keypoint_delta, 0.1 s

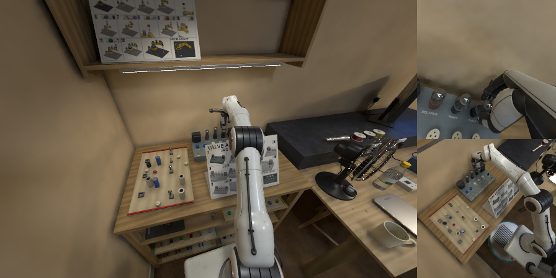R 116 584 902, 1 100 1, 7 -1 100, 32, tips 21 39 176, 34 92 178, 9 94 178, -14 61 79, -32 59 72. Base. Camera 1545, 0 61 79, 100 0 0

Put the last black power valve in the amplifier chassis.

R501502500501499515499499485t502530490i498485496m499483493r499501500l501500500 B500500500
